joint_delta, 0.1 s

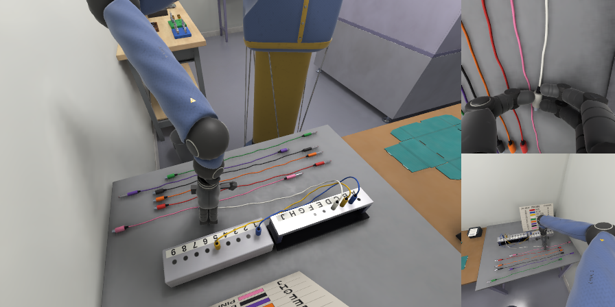R joints 86 25 -114 79 -73 -2 127, 836 -217 4, -4 -16 -99, 95 29 -8, 7, tips 0 -17 158, 15 13 159, -15 13 160. Torso joints 793. Base. Camera 1154 -40 652, -66 -17 -73, -19 98 -5

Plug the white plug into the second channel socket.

R500499500499500500500493t500506497i500497499m500495498 B500500500
